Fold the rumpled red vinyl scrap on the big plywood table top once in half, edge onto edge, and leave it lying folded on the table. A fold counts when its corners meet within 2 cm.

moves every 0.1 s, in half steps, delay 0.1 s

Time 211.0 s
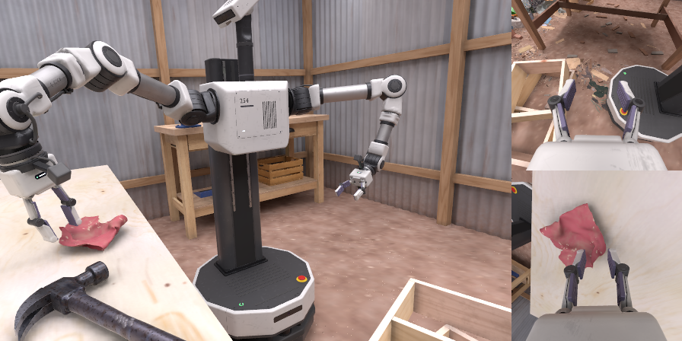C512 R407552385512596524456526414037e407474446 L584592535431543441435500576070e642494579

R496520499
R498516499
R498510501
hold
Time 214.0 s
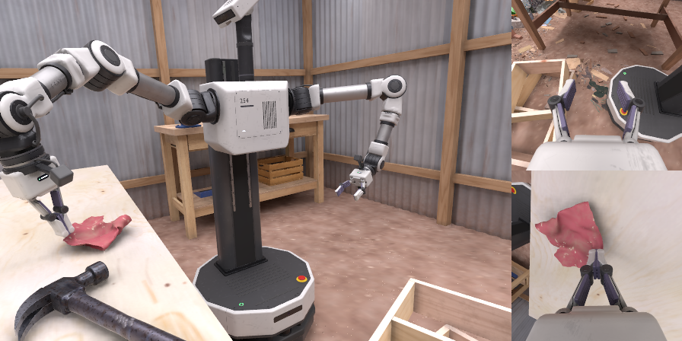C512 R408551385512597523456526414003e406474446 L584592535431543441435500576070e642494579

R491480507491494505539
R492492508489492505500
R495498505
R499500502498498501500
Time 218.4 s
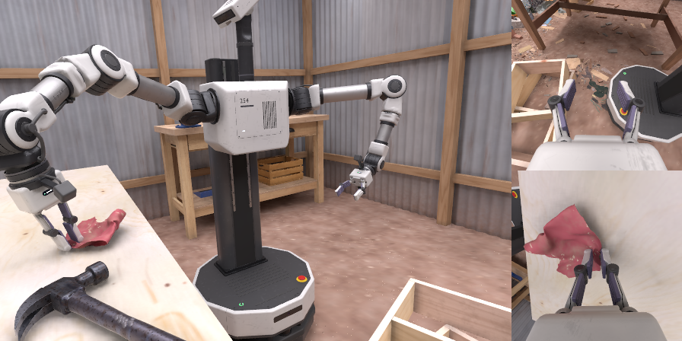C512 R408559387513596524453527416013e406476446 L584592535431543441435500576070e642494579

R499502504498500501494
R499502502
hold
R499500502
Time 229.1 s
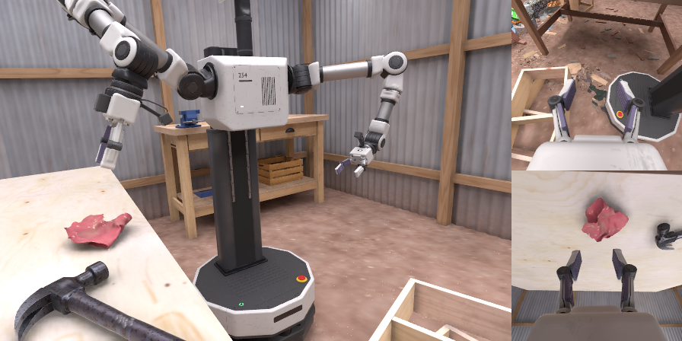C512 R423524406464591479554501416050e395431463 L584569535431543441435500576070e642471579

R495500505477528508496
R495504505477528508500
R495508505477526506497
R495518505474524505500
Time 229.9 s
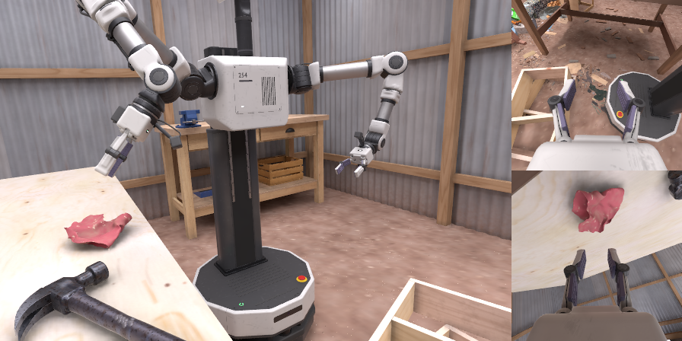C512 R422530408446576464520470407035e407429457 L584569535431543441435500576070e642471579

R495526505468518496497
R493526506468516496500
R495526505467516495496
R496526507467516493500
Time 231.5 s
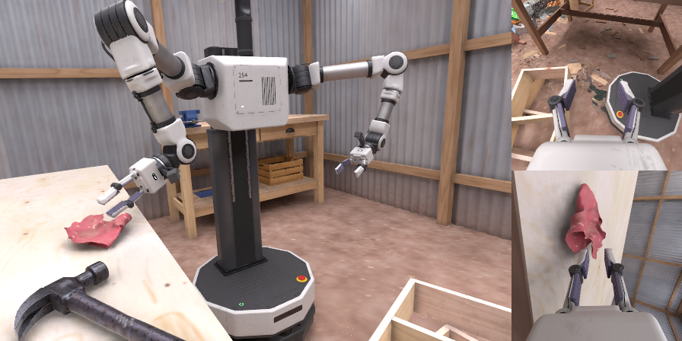C512 R418551411442540429475408469026e427454439 L584569535431543441435500576070e642471579

R480514481
R483512482
R486508485
R489506491
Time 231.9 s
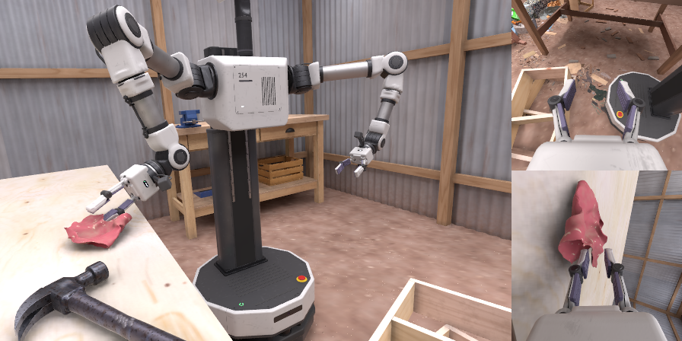C512 R414553407442540429475408469026e423457439 L584569535431543441435500576070e642471579

R492504494
hold
R498500499
hold
hold
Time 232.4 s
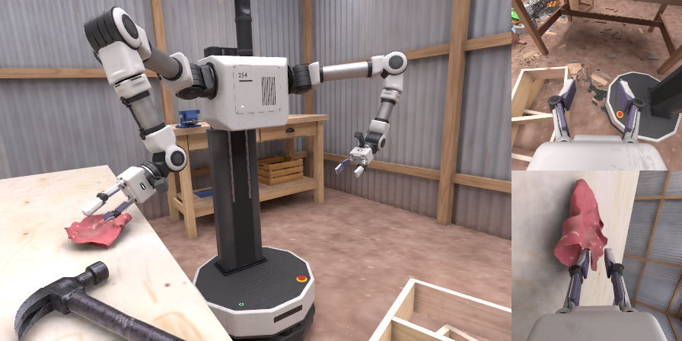C512 R413554405442540429475408469026e421458439 L584569535431543441435500576070e642471579

R498504501499500498489
R499508502499500498474
R499510504
R501510504
hold
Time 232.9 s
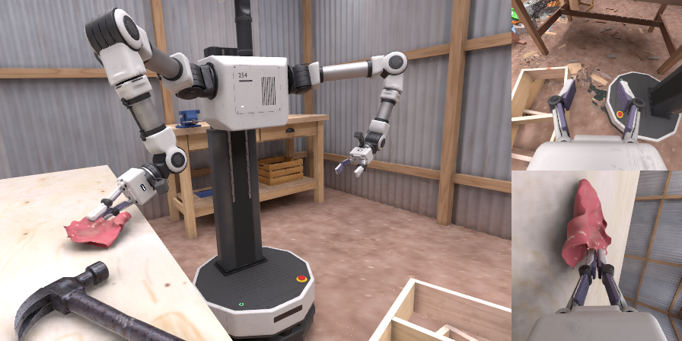C512 R413555406442541429474409469001e422459439 L584569535431543441435500576070e642471579

R498498501
R503480495501500502500
R508464492502502506500
R509460493510496514500
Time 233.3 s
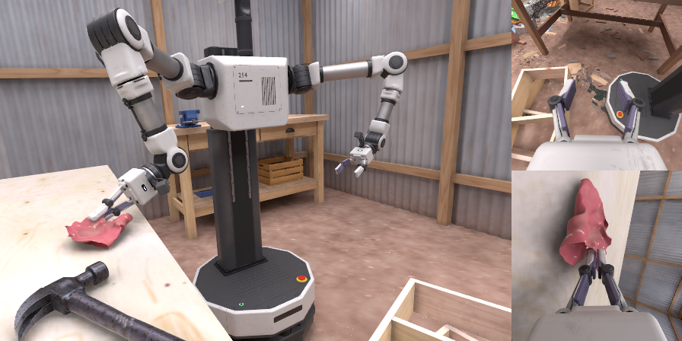C512 R414554405442540429475408469001e423458439 L584569535431543441435500576070e642471579

R505466495517490522500
R501468496520488526500
R501468496522486527500
R501468496522486527500
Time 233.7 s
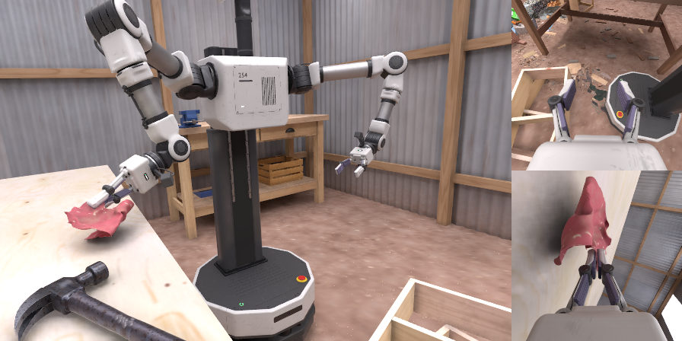C512 R416546404440539430490410458001e421451441 L584569535431543441435500576070e642471579

R501468496522488525500
R501468496522488525500
R501470496522486525500
R501472496522486527500
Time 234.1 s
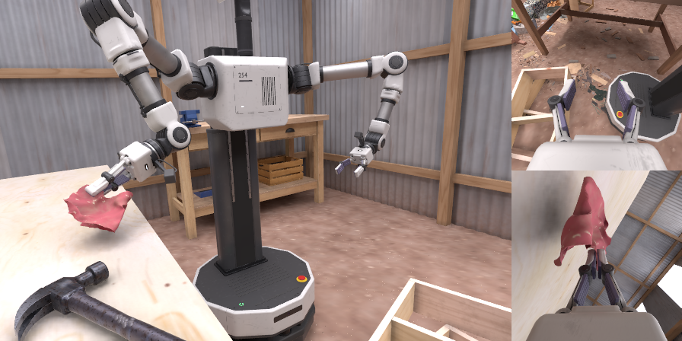C512 R416539403440539431512419443001e418446444 L584569535431543441435500576070e642471579

R501474496522488527500
R501476496522488525500
R501480498522488525500
R501484498522488527500
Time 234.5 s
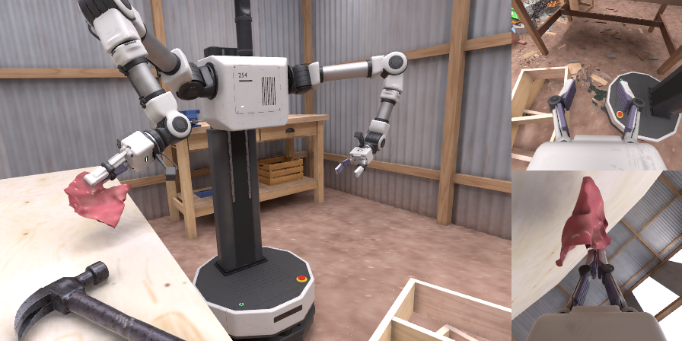C512 R417533402439539431533434433001e416442446 L584569535431543441435500576070e642471579

R503488495522486527500
R503494495522486525500
R501498496522488525500
R501500496523488525500
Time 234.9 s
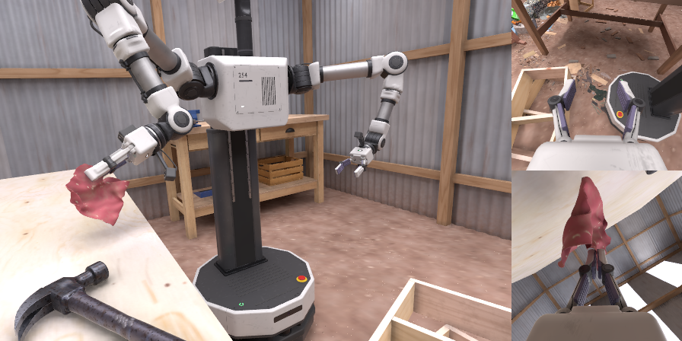C512 R418530401438538431552454428001e418440447 L584569535431543441435500576070e642471579

R501500496523488525500
R501500498523488525500
R501502498523488525500
R501500496524486527500
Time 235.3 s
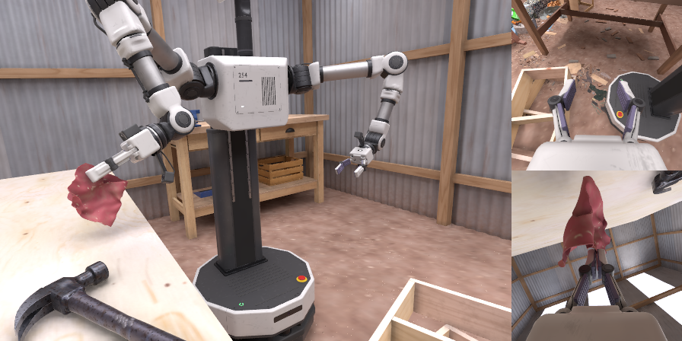C512 R419530400437538432565478427001e421439446 L584569535431543441435500576070e642471579

R501500496524486527500
R501500496522488525500
R501500496521488523500
R501500498523488525500
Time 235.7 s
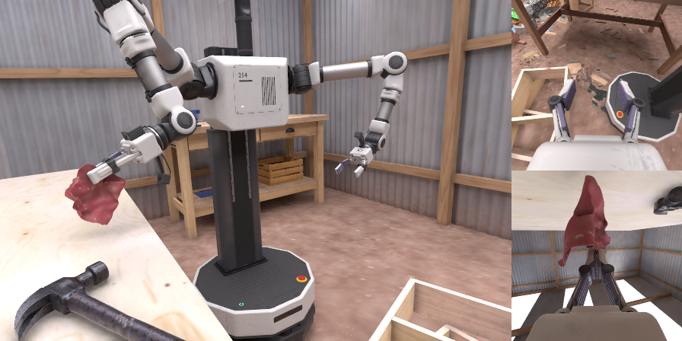C512 R420530399436537433574505433001e424439445 L584569535431543441435500576070e642471579

R501500498523488525500
R503500495523488525500
R501502496523488525500
R501502498523488525500
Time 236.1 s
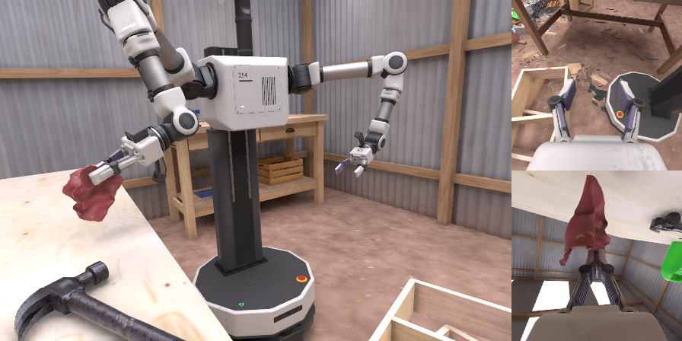C512 R421530398435537433576530443001e427439445 L584569535431543441435500576070e642471579

R501500498525488524500
R501502496525488524500
R501504496523488525500
R501510496524488527500
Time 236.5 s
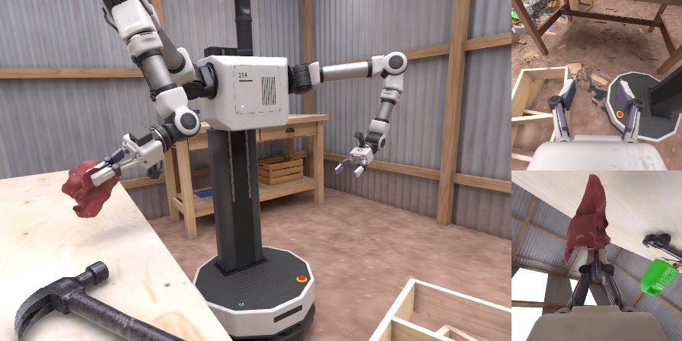C512 R422531397434537434573554457001e429439445 L584569535431543441435500576070e642471579

R501512496524488527500
R503516497523488525500
R503518497525488524500
R501518496525488524500
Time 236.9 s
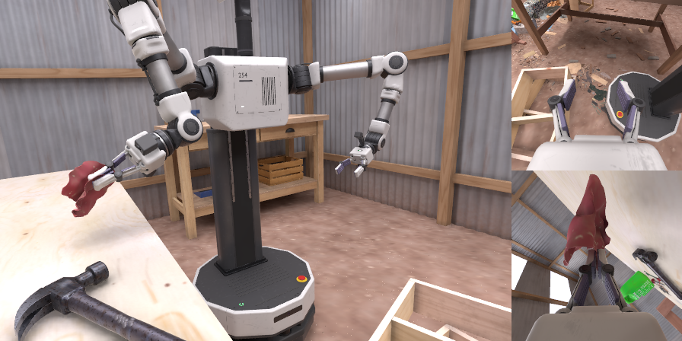C512 R423533396433535435563574475001e434441443 L584569535431543441435500576070e642471579

R501518496525488524500
R501518498525490522500
R501518498523490523500
R501516496523488525500
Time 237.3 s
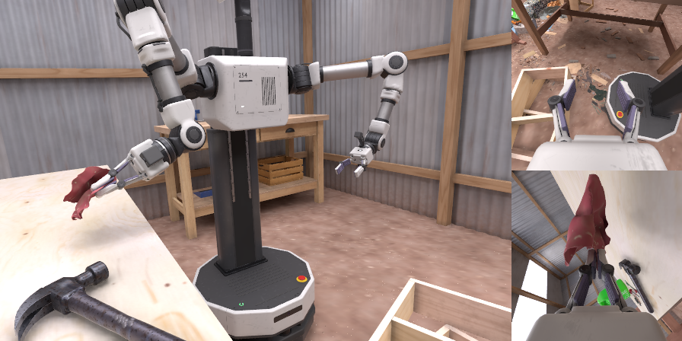C512 R423537395432535436549587496001e438444442 L584569535431543441435500576070e642471579

R501514496525488524500
R501510496525488524500
R501506498523488523500
R502504499514494513500
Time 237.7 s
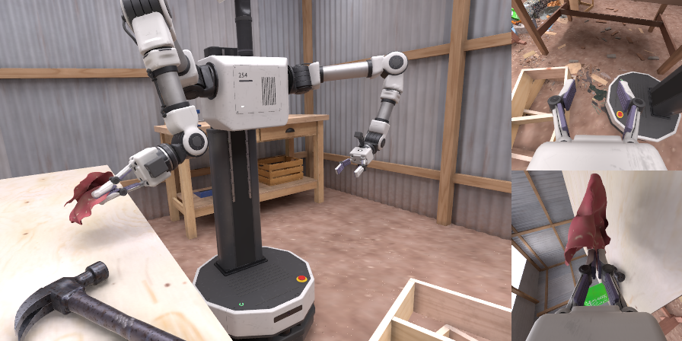C512 R424540394431534436532593516001e442447440 L584569535431543441435500576070e642471579

R500502500505498503500
hold
R496500499500500500500
hold
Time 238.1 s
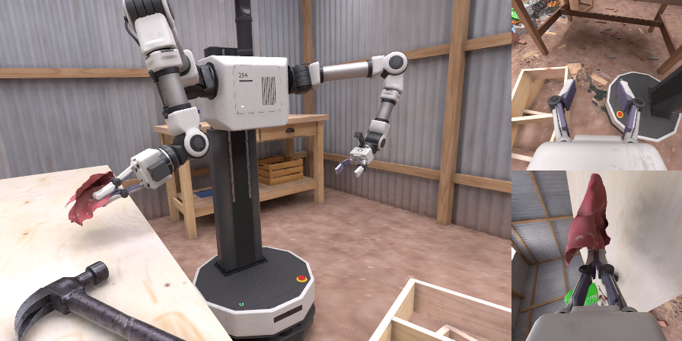C512 R425541394431534436526594523001e443447440 L584569535431543441435500576070e642471579

R498500501
R498502501
R498516501
R498532501
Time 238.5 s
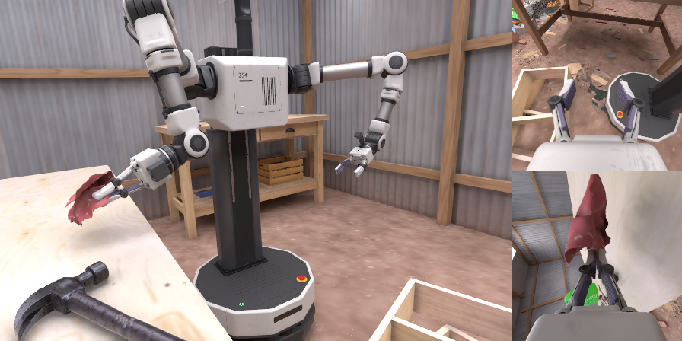C512 R424541394431534436525594523001e443447440 L584569535431543441435500576070e642471579

R499542502501500502500
R501544504
R504542505
R504538505
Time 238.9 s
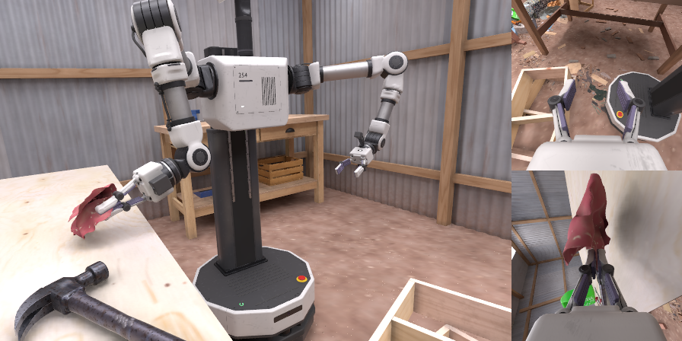C512 R425549394430533436524594523001e448454438 L584569535431543441435500576070e642471579

R505530505
R505524505
R501518504
R499512502
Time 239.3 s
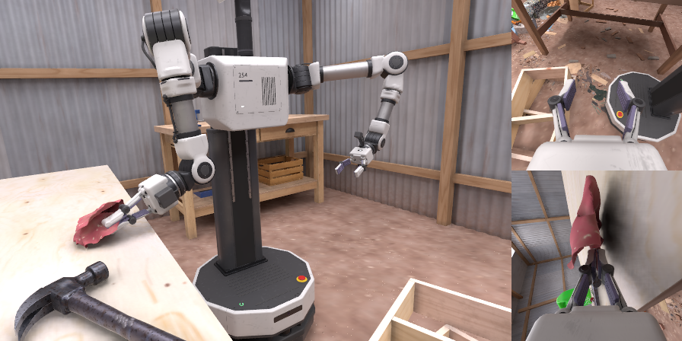C512 R426556395430534436524594523001e453461437 L584569535431543441435500576070e642471579

hold
R498502501
hold
hold
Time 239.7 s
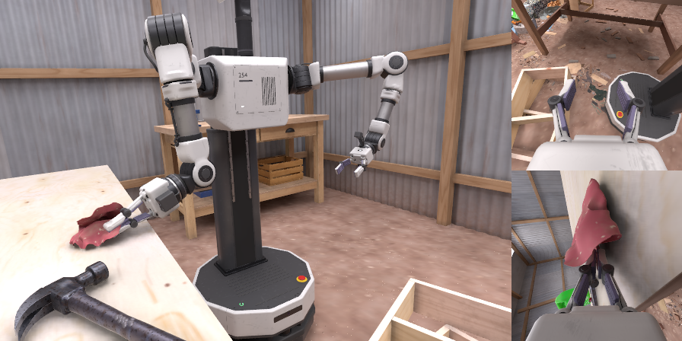C512 R426557395431534436525594523001e454462437 L584569535431543441435500576070e642471579

hold
R498500501
hold
R498498501499498498512
R498494499
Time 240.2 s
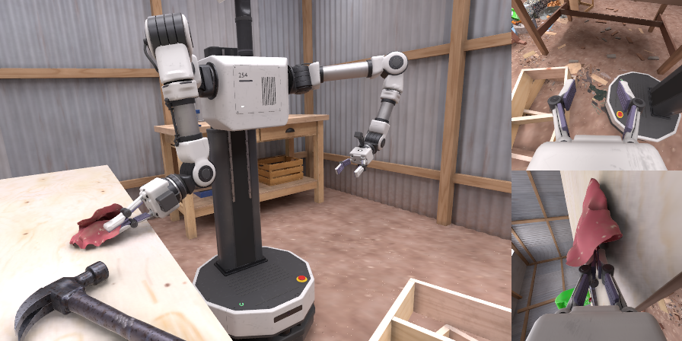C512 R427557395431534436525594523001e454462437 L584569535431543441435500576070e642471579

R500494500
R504496505
R510500512
R515502517
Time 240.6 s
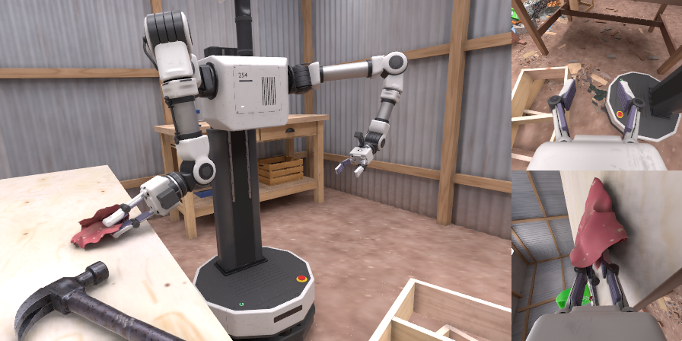C512 R427556396431534436525594523014e453461437 L584569535431543441435500576070e642471579

R518502520
R520500521
R523498523
R524496527
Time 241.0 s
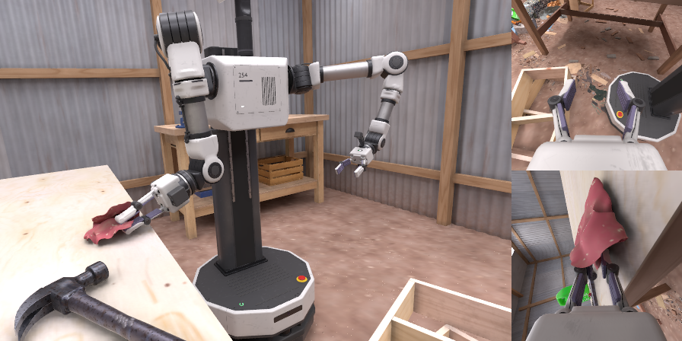C512 R432556400431534436525594523014e459460438 L584569535431543441435500576070e642471579

R524490527
R523484525
R517486518
hold
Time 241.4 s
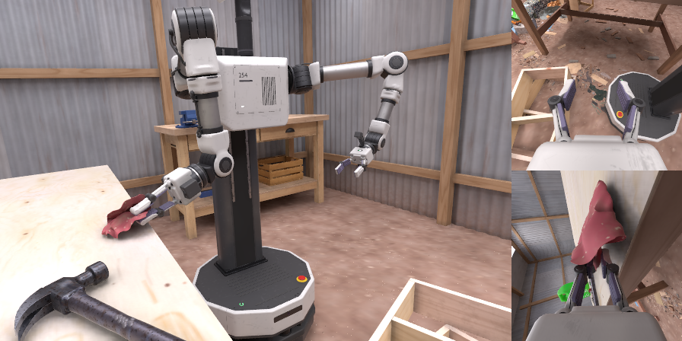C512 R438554406431534436525594523014e467458440 L584569535431543441435500576070e642471579

hold
hold
hold
hold
hold
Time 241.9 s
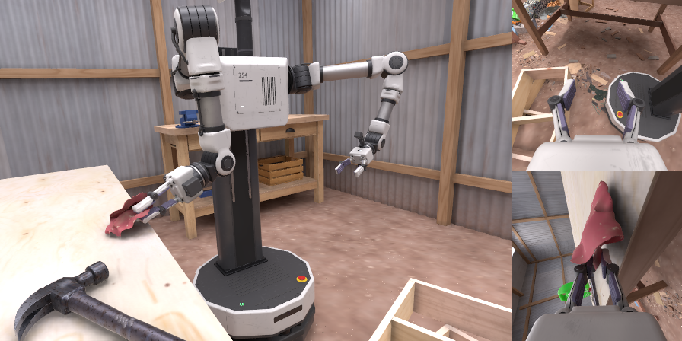C512 R438554406431534436525594523014e469457441 L584569535431543441435500576070e642471579

R498500501
hold
R498500501500500500493
R498502501502500499493
R496504501502502499495
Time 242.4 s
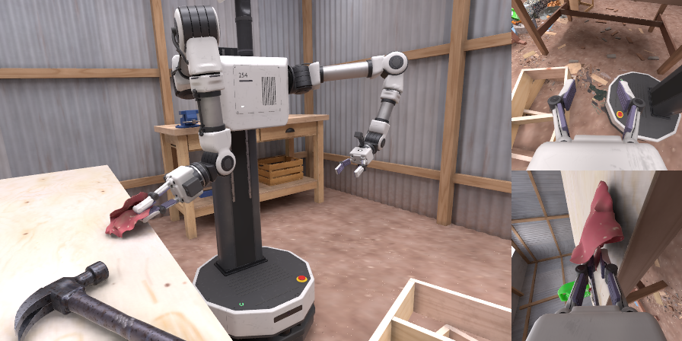C512 R438554406431534436525594523004e469457441 L584569535431543441435500576070e642471579

hold
R496498501
R493486498501500498500
R487472491505500495500
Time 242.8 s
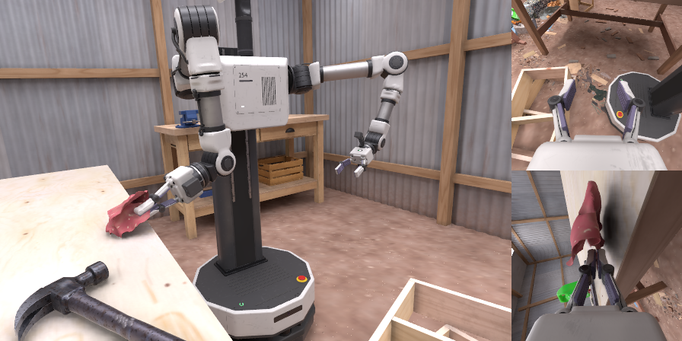C512 R438553406431535437525594524002e469457441 L584569535431543441435500576070e642471579

R473462478511500487500
R455458467516500481500
R443466460517500481495
R440480454519500480500
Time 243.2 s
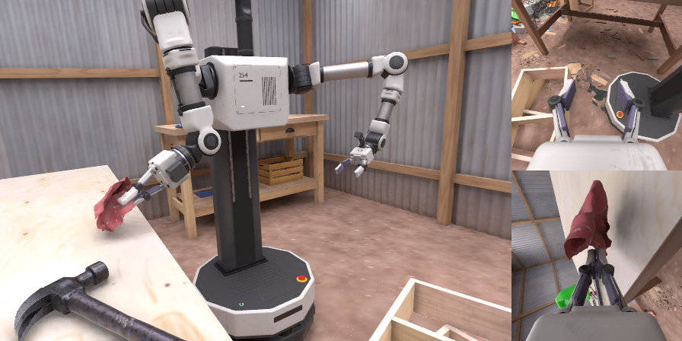C512 R431545401435548441535588532002e452445441 L584569535431543441435500576070e642471579

R442492456519500480500
R448500461517498479500
R460508469514498482500
R473514478513500486500
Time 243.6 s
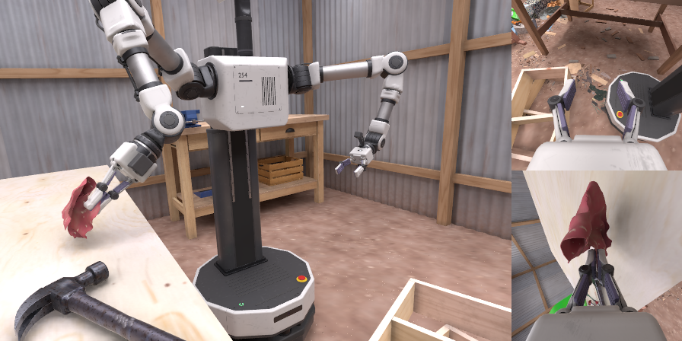C512 R420544391444565448547576544001e423441445 L584569535431543441435500576070e642471579

R487516491508500492500
R495516497
R496512501
hold
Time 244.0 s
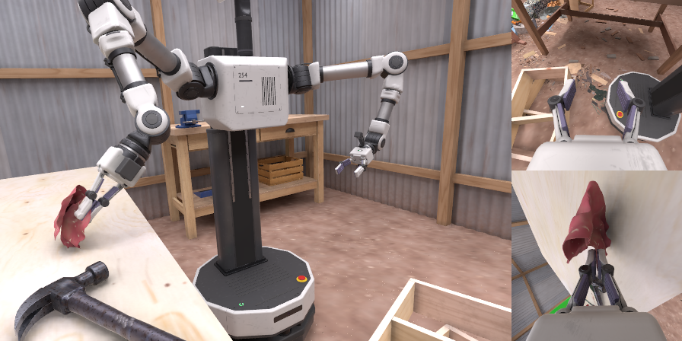C512 R417547389447570451551572548001e417443446 L584569535431543441435500576070e642471579

hold
hold
hold
hold
R500500500
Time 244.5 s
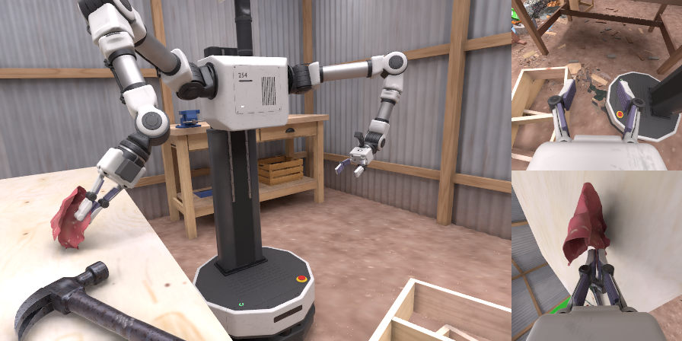C512 R417548389447570451551572548001e417443445 L584569535431543441435500576070e642471579

hold
hold
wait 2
R504506507500500500514
R508514514500500500520
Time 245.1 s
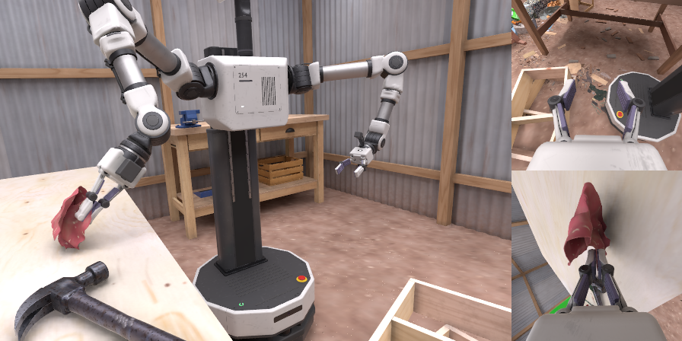C512 R417548389447570451551572548001e417443445 L584569535431543441435500576070e642471579

R511514516
R510510514
R513502515
R517494518
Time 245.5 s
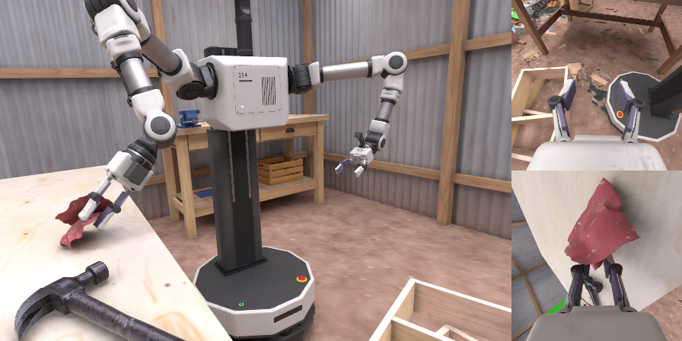C512 R420550392447570451551572548022e421443444 L584569535431543441435500576070e642471579

R520490521
R521492523
R523498523
R523506525
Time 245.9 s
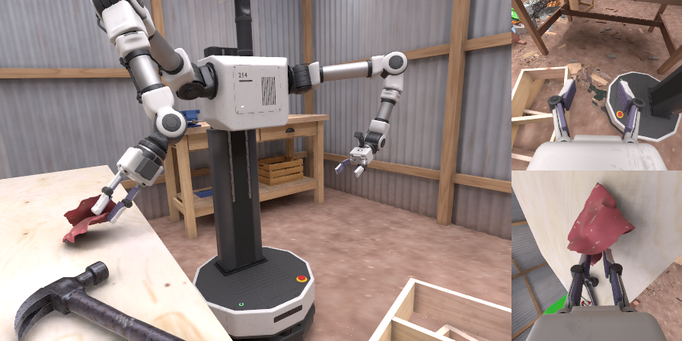C512 R425548397447570451551572548022e425441444 L584569535431543441435500576070e642471579

R523516525
R523520523
R520520521
R519516522
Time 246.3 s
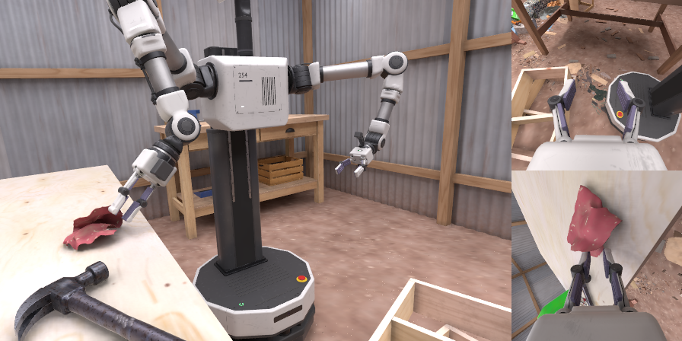C512 R430551402447569451551572547022e434441443 L584569535431543441435500576070e642471579

R518508520
R518496520
R521482523
R520474521
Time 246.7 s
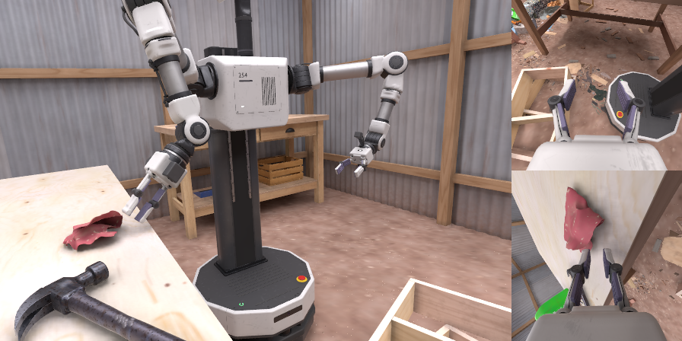C512 R435553406447569451551572547022e442440443 L584569535431543441435500576070e642471579

R512482513
R502494506
hold
hold
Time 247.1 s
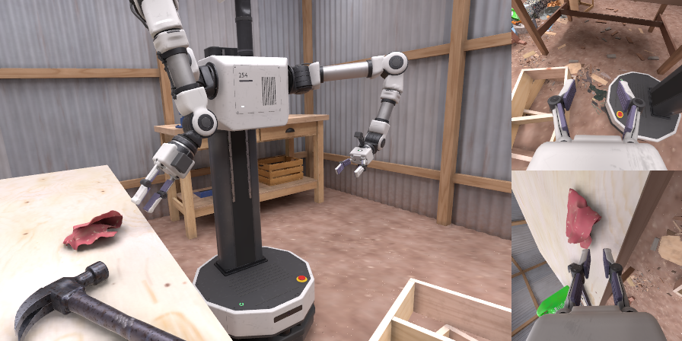C512 R438549409447570451551572548022e445436445 L584569535431543441435500576070e642471579

R498498499496506493500
R498496499494514485503
R498490501494520479500
R496484501494524477505
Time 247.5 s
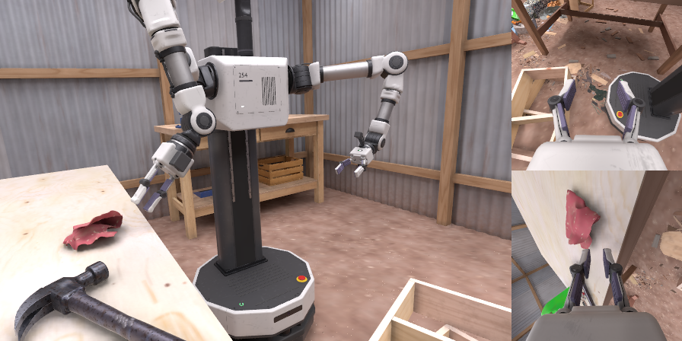C512 R438548409449571452557570543022e443436445 L584569535431543441435500576070e642471579

R496480499493524475500
R491478498493524475500
R487476497494526477500
R485474498494528477503
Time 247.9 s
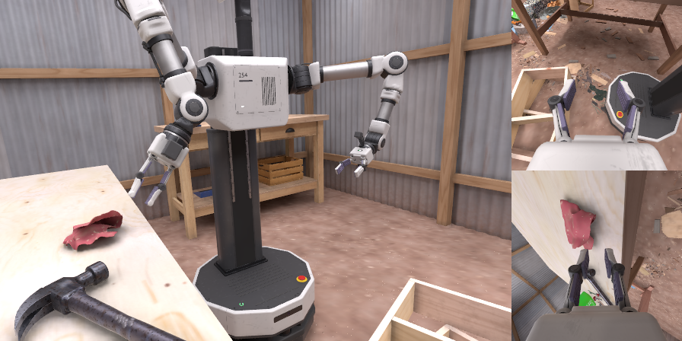C512 R438544409454578457575560528027e433431448 L584569535431543441435500576070e642471579

R482476497496528476500
R480480495496528476500
R476486494496528478500
R473492493496528478504
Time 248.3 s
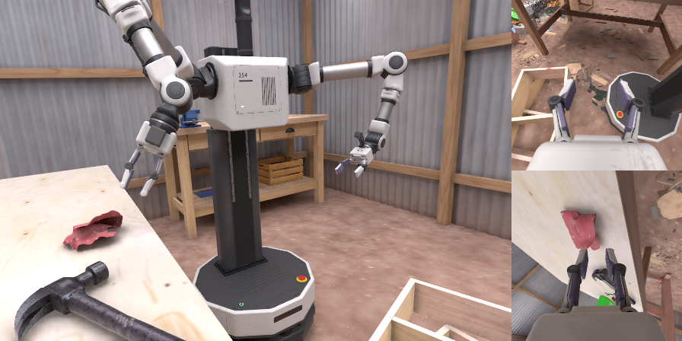C512 R434539408460584463589546508030e419429453 L584569535431543441435500576070e642471579

R471496493497528480500
R471498493497530480500
R469500494497530480500
R467500495499530482503
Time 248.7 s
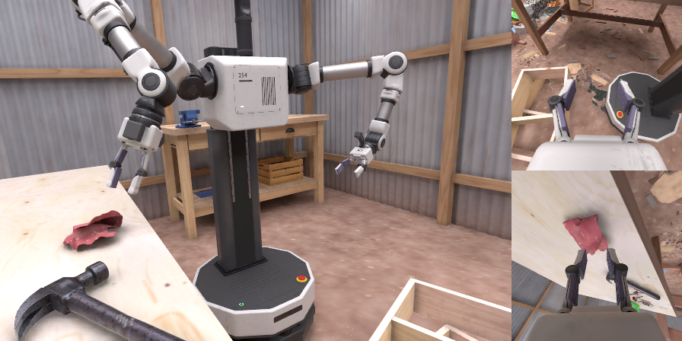C512 R429538406467589469594531487034e404432456 L584569535431543441435500576070e642471579

R467500493499530482500
R467500493499532482500
R465500493502532483500
R465500493502530483504
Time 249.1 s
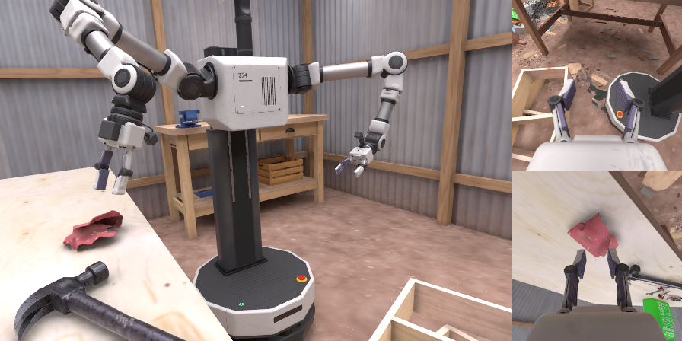C512 R422538405474593475592517465037e390440461 L584569535431543441435500576070e642471579

R467502493502532483500
R467504493502532485500
R469506492503532487500
R471510493503534487503
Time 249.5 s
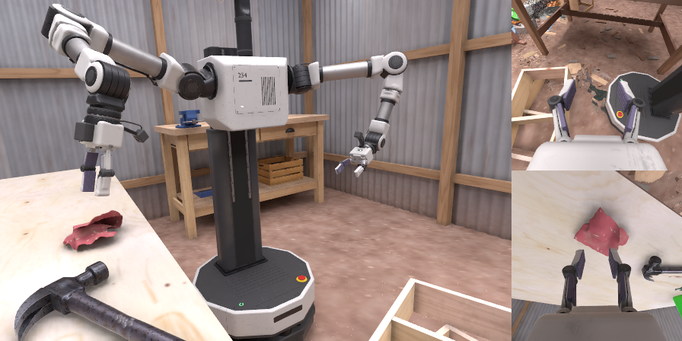C512 R415538403481597482583506444041e380448465 L584569535431543441435500576070e642471579

R471516493503534487500
R473520493505532486500
R476522494505532486500
R478522496505534488504
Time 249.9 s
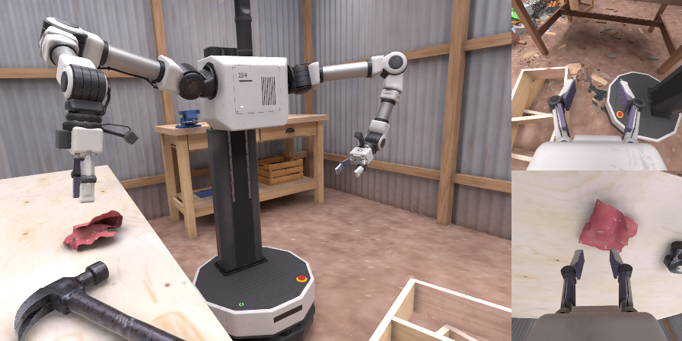C512 R409541402488599489566500425044e376454466 L584569535431543441435500576070e642471579

R482520497507532488500
R484518496507532488500
R489514497507534490500
R493508498508530492500
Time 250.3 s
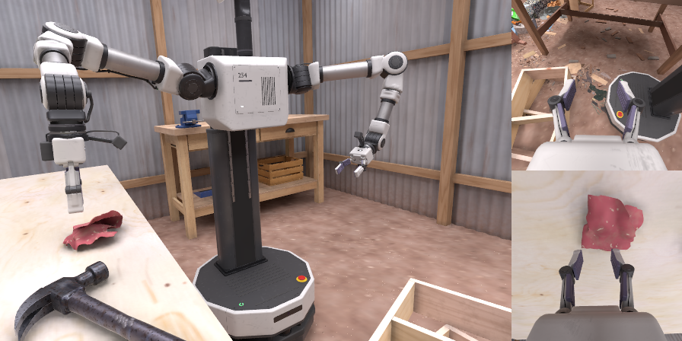C512 R406545401496600496545498411048e376457466 L584569535431543441435500576070e642471579

R495504497505518495500
R496502499501506498503
R498502501500500500503
hold
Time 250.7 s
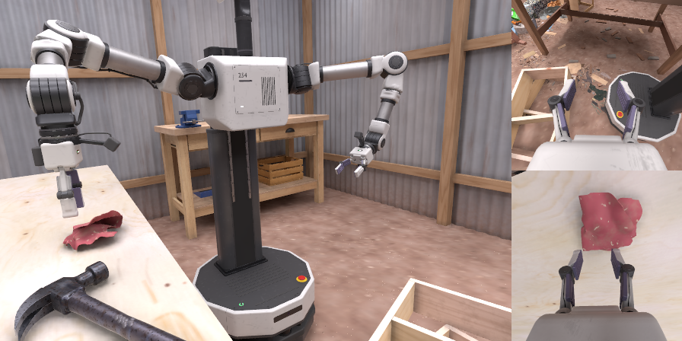C512 R405546400500600500532500405051e378456464 L584569535431543441435500576070e642471579

hold
hold
R494512516499500498489
R492524531499500498484
